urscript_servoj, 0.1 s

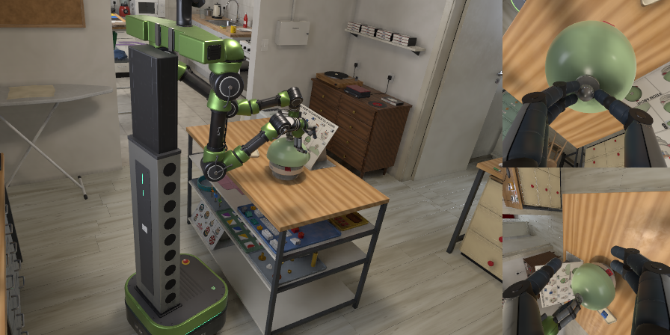R joints 27 -11 142 25 -56 155, 499 -361 328, 62 -12 -78, -78 0 -62, 72, tips 0 -45 146, 12 44 147, -12 44 147. L joints -34 47 59 -32 -90 -119, 657 -113 246, -7 -4 -100, 85 52 -8, 21, tips 0 20 144, 12 -17 145, -12 -20 147. Torso joints 718. Base. Camera -928 -1407 1093, 63 62 -47, 73 -68 9
servoj([0.4626, -0.1942, 2.4743, 0.4431, -0.9688, 2.7029]) # right
rq_move(109) # right
set_thumb([0.000, -0.045, 0.146]) # right
set_index([0.012, 0.044, 0.147]) # right
set_middle([-0.012, 0.044, 0.147]) # right
servoj([-0.5965, 0.8270, 1.0348, -0.5539, -1.5753, -2.0789]) # left
rq_move(212) # left
set_thumb([0.000, 0.020, 0.144]) # left
set_index([0.012, -0.017, 0.145]) # left
set_middle([-0.012, -0.020, 0.147]) # left
set_torso([0.718])
set_base([0.000, 0.000, 0.0000])

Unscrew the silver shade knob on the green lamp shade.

servoj([0.4625, -0.1937, 2.4733, 0.4429, -0.9682, 2.7028]) # right
set_thumb([0.000, -0.046, 0.146]) # right
servoj([-0.5666, 0.7444, 1.1868, -0.3121, -1.3777, -2.6276]) # left
rq_move(208) # left
set_thumb([0.000, 0.019, 0.144]) # left
set_index([0.012, -0.020, 0.146]) # left
set_middle([-0.012, -0.022, 0.147]) # left
set_base([0.000, 0.000, -0.0001])
